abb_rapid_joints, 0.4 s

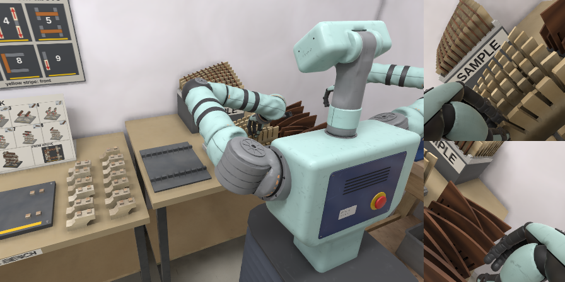R joints 78 115 -68 120 106 -59 48, 447 -419 209, 0 0 -100, 100 0 0, 14, tips 12 26 104, 17 52 105, 3 52 105. L joints 107 27 -87 106 90 -103 145, 467 -66 123, 6 -4 -100, -99 -9 -5, 1, tips 12 -31 105, 18 -45 106, 3 -46 106. Torso joints 229. Base. Camera -317 493 658, 77 -36 -52, -40 -91 4
T_ROB_R: MoveAbsJ [78.1,115.1,-68.0,119.7,106.3,-59.4,47.7], vmax, fine, tool0;
T_ROB_R: g_MoveTo 13.6;
T_ROB_R: Set_thumb [12.3,26.0,104.5];
T_ROB_R: Set_index [17.5,52.0,105.5];
T_ROB_R: Set_middle [3.3,52.4,104.9];
T_ROB_L: MoveAbsJ [107.3,26.5,-87.4,105.6,90.0,-102.8,144.8], vmax, fine, tool0;
T_ROB_L: g_MoveTo 1.4;
T_ROB_L: Set_thumb [12.5,-31.3,104.7];
T_ROB_L: Set_index [18.4,-44.9,105.9];
T_ROB_L: Set_middle [3.0,-45.6,105.9];
Set_torso [228.5];
Set_base [0.0,0.0,0.0];

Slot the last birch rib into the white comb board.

T_ROB_R: Set_thumb [12.4,25.9,104.5];
T_ROB_R: Set_index [17.5,51.7,105.4];
T_ROB_L: MoveAbsJ [107.4,26.3,-87.7,106.1,89.5,-103.2,145.9], vmax, fine, tool0;
T_ROB_L: g_MoveTo 0.0;
T_ROB_L: Set_thumb [13.5,-40.6,101.8];
T_ROB_L: Set_index [17.6,-38.6,103.6];
T_ROB_L: Set_middle [3.5,-42.0,103.8];
Set_base [0.0,-0.2,0.0];
